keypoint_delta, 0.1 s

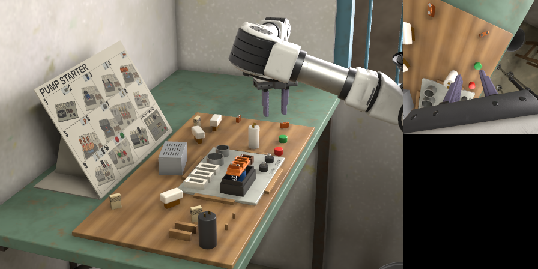R 181 688 1679, 1 100 -1, 98 -1 21, 40. Camera 791, -1 41 91, 100 3 0

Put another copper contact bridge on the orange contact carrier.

R522520551501499495498499507
